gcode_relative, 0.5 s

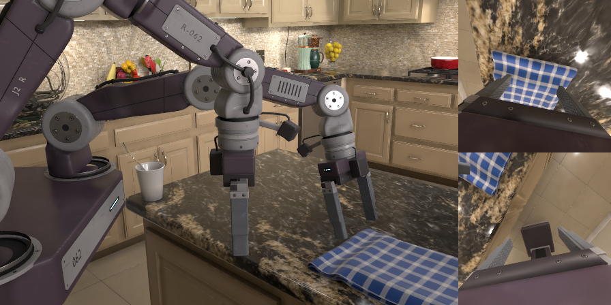R 405 -40 153, 0 0 -100, 0 -100 0, 110. L 647 143 71, 21 -22 -95, 71 71 0, 110. Camera 409 -694 480, -3 96 -28, 100 2 -3

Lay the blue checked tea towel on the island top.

T2 G91 G1 X-3.3 Y-0.9 Z-22.2 A0.0 B0.0 C-0.2 S110.0
